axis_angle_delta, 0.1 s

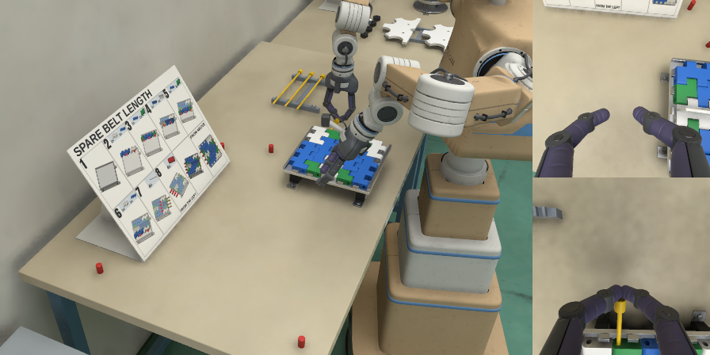R 355 -92 922, -1 -3 -100, -95 31 0, 0, tips 0 -6 145, 0 5 146. L 387 290 1003, 49 -7 -87, -13 -99 0, 28, tips 0 22 146, 0 -22 146. Base. Camera 384 1375 1830, 10 -78 -61, -99 -12 0

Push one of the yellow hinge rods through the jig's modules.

right position: 0.3 0.6 0.0; rotation: 0.84 -0.54 0.09 0.1; gripper: 0.1; thumb: 0.0 1.6 -0.8; index: 0.0 -2.4 -1.3
left position: 0.0 0.0 0.0; gripper: 2.8; thumb: 0.0 0.0 0.0; index: 0.0 0.0 0.0
base: 0.0 0.0 0.0
